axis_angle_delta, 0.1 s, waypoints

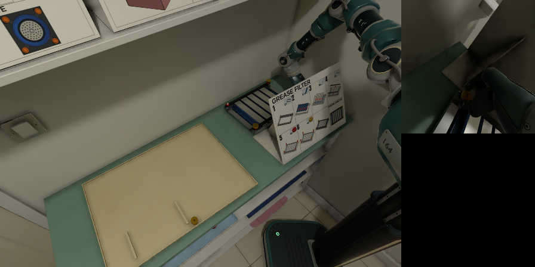R 64 -591 905, 0 0 -100, -71 71 0, 10, tips 14 29 124, 15 63 125, 7 45 63, -10 43 56, -22 42 51. Base. Camera 479 274 1649, 8 -65 -76, -100 -4 -7

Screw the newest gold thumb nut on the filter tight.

position: -0.1 -0.1 0.0; rotation: 0.03 0.00 -1.00 1.8; gripper: 0.0; thumb: 0.9 2.9 -1.2; index: 0.6 -2.9 -1.2; middle: 0.0 0.0 0.0; ring: -0.1 0.0 0.0; little: 0.1 -0.1 0.1
base: 0.0 0.0 0.0
